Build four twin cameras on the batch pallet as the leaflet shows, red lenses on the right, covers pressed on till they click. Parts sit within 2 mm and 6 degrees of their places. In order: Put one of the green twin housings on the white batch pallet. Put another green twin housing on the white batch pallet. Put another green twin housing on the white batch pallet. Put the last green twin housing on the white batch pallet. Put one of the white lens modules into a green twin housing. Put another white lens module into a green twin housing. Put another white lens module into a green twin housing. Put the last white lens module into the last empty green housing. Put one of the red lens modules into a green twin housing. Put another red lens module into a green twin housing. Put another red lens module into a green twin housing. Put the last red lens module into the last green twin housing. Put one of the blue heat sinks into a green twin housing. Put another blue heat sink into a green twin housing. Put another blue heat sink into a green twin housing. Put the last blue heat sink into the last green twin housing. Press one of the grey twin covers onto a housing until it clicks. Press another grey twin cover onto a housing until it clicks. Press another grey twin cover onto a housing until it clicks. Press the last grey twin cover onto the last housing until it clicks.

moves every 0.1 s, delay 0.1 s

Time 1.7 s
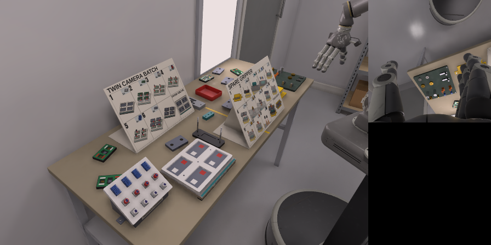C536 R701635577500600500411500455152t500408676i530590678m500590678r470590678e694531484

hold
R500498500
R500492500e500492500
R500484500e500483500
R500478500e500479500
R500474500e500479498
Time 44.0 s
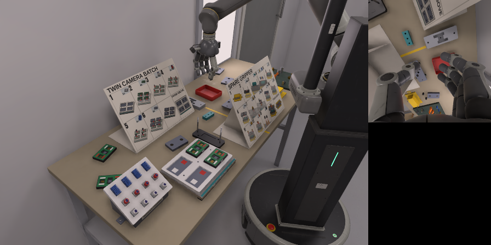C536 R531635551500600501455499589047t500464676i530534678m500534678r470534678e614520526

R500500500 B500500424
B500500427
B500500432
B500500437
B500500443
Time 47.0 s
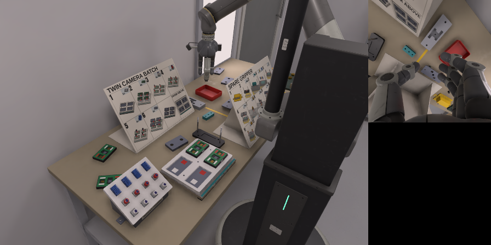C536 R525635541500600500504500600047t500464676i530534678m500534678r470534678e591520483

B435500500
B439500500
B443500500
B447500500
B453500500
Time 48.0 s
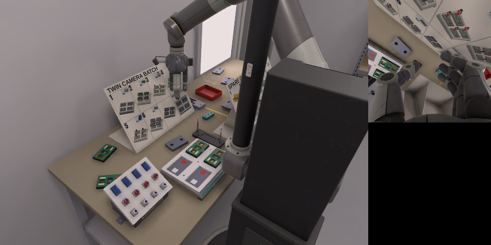C536 R492635499501600501504499600047t500464676i530534678m500534678r470534678e556520439

B496500502
B499500511
B500500527
R498500498 B500500543
B500500556
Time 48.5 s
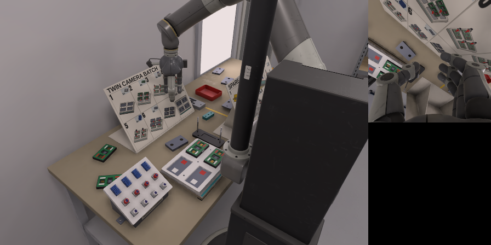C536 R485635493500600500498500600047t500464676i530534678m500534678r470534678e552520436

R499500499 B500500563
B501500566
B501500562
B500500553
B499500540
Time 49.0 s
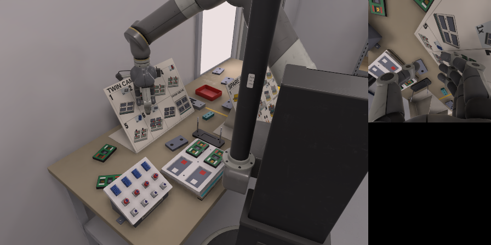C536 R460635467500600500475500597047t500464676i530534678m500534678r470534678e539520428

B500500525
R502500501
hold
hold
R500499500
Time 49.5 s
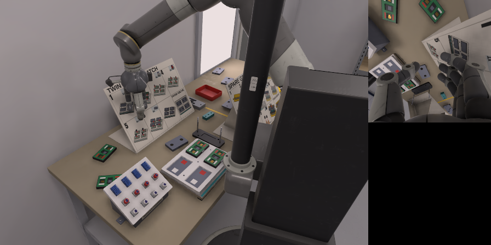C536 R455635460500600501469500595047t500464676i530534678m500534678r470534678e535520424

hold
hold
hold
hold
R493500492500495500500
R484501483500489500500
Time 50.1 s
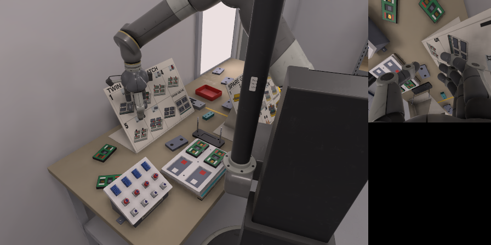C536 R455635460500600500469500595047t500464676i530534678m500534678r470534678e535520424

R476502474500484500500
R471503470500480500500
R467504470500478500500
R466507473500477500500
R464513483500477500500
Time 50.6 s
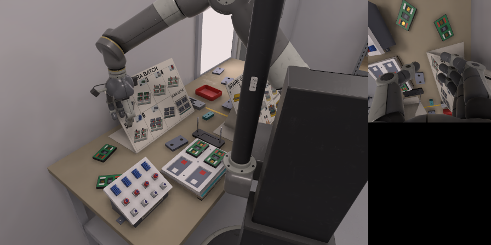C536 R442636447500600500441500581047t500464676i530534678m500534678r470534678e528525423

R465519494500479500500
R466528504499481501500
R468534510499482501500
R474539513500485501500
R479540512501489501500
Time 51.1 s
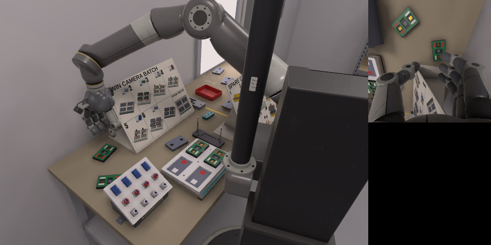C536 R423648444501600500414501552047t500464676i530534678m500534678r470534678e512543427

R486534509501492501500
R491525506500495501500
R495513503
hold
hold
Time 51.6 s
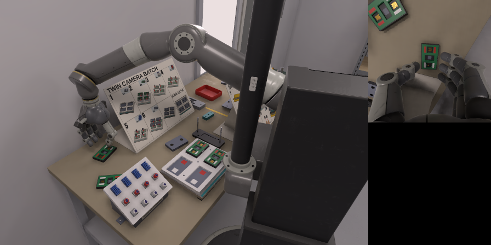C536 R415665448501600500408501539047t500464676i530534678m500534678r470534678e504558429

R501499500500500501500
hold
hold
hold
hold
hold
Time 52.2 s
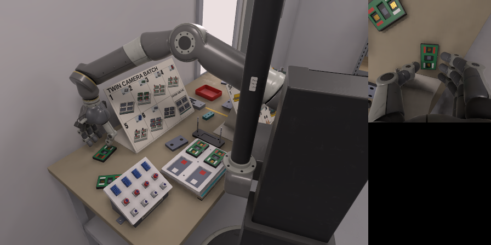C536 R415664448500600500408500539047t500464676i530534678m500534678r470534678e505558429

hold
R500500499
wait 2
R500499500
R500505500
R500516500
R500522500
R500521500
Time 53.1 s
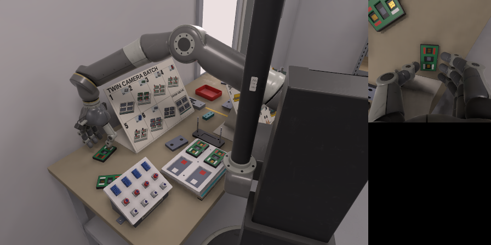C536 R415667448500600500408500539047t500464676i530534678m500534678r470534678e504559430

R500515500
R501510500
R500506500
hold
hold
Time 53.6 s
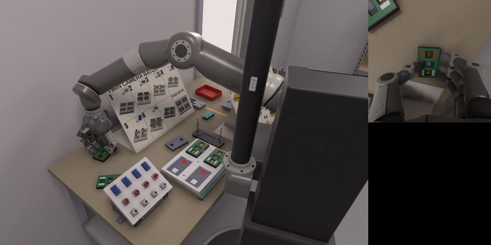C536 R415675448500600500408500539047t500464676i530534678m500534678r470534678e502564430

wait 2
Rt500508500i500492500m500491500r500492500
Rt500512500i500488500m500488500r500488500
hold
Rt500503500i500499500m500499500r500498500
Rt500506498i500498499m500497499r500498499
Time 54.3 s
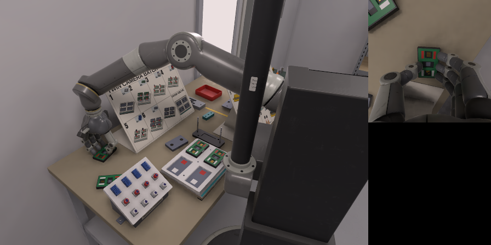C536 R415675448500600500408500539031t500471676i530525678m500525679r470525678e502564430

Rt500509497i500497498m500496498r500496498
hold
R501499500i500496499
R501495500
R500490500
R500485500
R500482500
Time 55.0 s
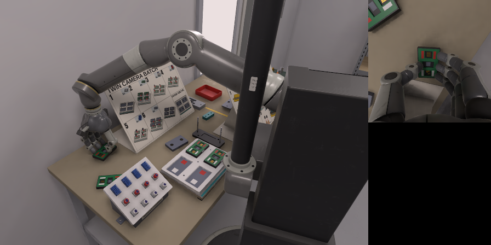C536 R415673448500600500408500539031t500471676i530526678m500526678r470526678e503562430

R500486500
R500493500
hold
hold
hold
R500489499501501500500
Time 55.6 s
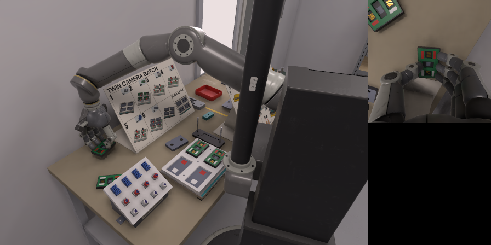C536 R415668448500600500408500539031t500471676i530526678m500526678r470526678e504560430

R500478499501504500500
R501467500500513500500
R501464500500521500500
R500474500500518500500
R500488499500510500500
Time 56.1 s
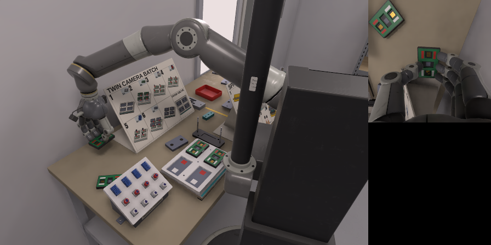C536 R415655448500600501417499556031t500471676i530526678m500526678r470526678e506553427

R500497501500505499500
hold
hold
hold
hold
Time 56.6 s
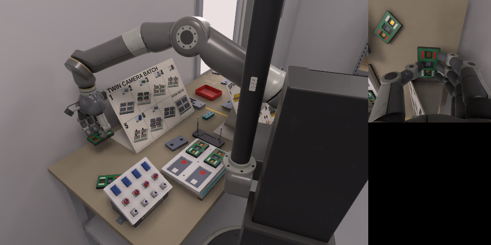C536 R415652448501600500423500564031t500471676i530526678m500526678r470526678e506552426

B496500501
B484500504
B473500506
B471500506
B480500505
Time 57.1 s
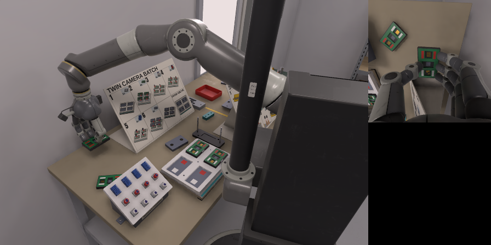C536 R411652438501600500422500563031t500471676i530526678m500526678r470526678e504552419

hold
hold
B499500500
B497500500
B496500501
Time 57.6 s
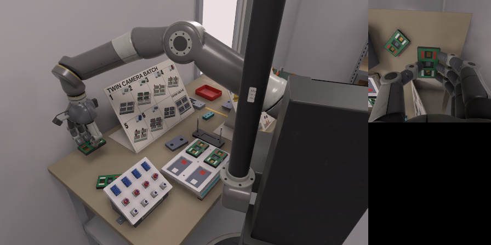C536 R410652434501600500422500562031t500471676i530526678m500526678r470526678e502552414

B496500501
B495500501
B494500501
B493500502
B492500502
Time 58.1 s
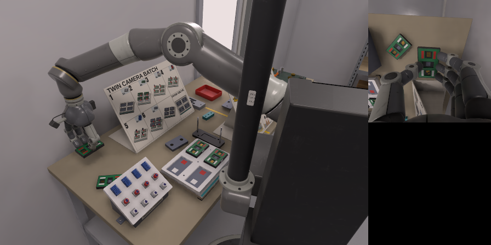C536 R409652430501600500422500562031t500471676i530526678m500526678r470526678e501552411

B492500502
B491500502
B491500502
B490500502
B490500503
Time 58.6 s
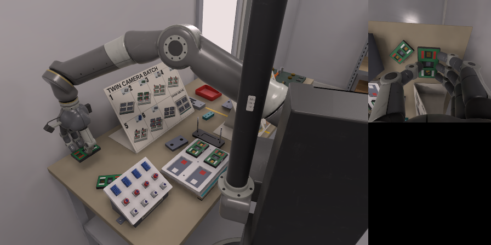C536 R407652425501600501421500561031t500471676i530526678m500526678r470526678e499552406

B490500503
B489500503
B489500502
B489500502
B490500502
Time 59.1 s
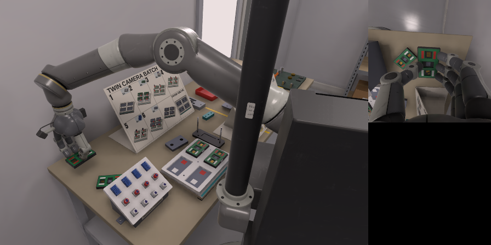C536 R405652417501600501420500561031t500471676i530526678m500526678r470526678e497552399

B490500502
B490500503
B490500503
B490500502
B491500502
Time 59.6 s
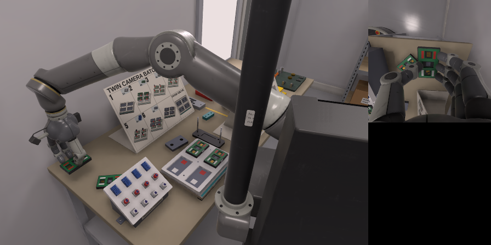C536 R403652410501600501420500560031t500471676i530526678m500526678r470526678e495552393

B491500502
B492500502
B493500502
B493500501
B494500501
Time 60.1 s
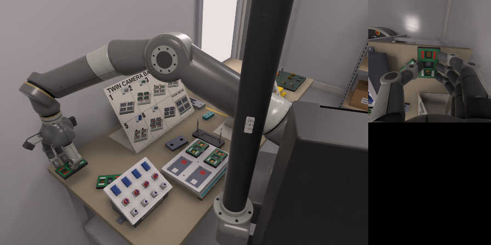C536 R401652405501600501419500559031t500471676i530526678m500526678r470526678e493552388

B495500501
B496500501
B496500501
hold
B499500500
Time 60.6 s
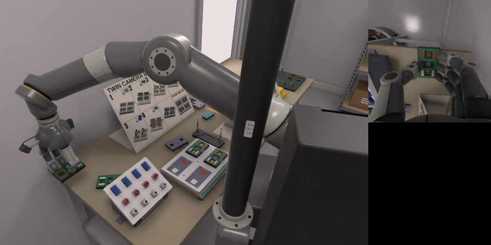C536 R400652402501600501419500559031t500471676i530526678m500526678r470526678e492552385

hold
hold
hold
hold
hold
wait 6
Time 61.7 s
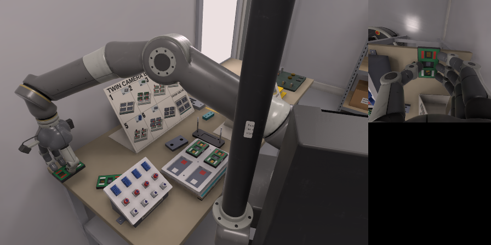C536 R400652402501600501419500559031t500471676i530526678m500526678r470526678e492552385

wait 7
R502489500500501500500
R507479501500505500500
R524477505500515500500
R541483508500526500500
R548489511500533500500
